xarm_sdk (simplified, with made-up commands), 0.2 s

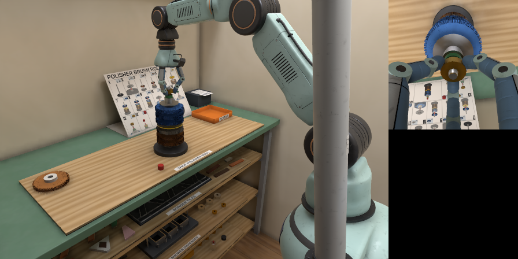R 565 -21 257, 0 0 -100, 65 76 0, 27, tips 0 -21 146, 19 11 146, -18 10 146. Base. Camera -182 671 535, 61 -68 -40, -75 -67 0
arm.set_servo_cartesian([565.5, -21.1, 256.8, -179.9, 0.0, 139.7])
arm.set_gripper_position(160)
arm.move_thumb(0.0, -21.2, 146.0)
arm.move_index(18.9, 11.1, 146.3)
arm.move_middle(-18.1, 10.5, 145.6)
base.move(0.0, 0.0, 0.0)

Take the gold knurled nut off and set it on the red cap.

arm.set_servo_cartesian([565.2, -20.6, 256.8, -179.9, 0.0, 168.5])
arm.set_gripper_position(71)
arm.move_thumb(0.0, -3.0, 137.1)
arm.move_index(-5.1, -3.3, 131.6)
arm.move_middle(5.0, -1.7, 132.1)
base.move(0.0, 0.1, 0.0)
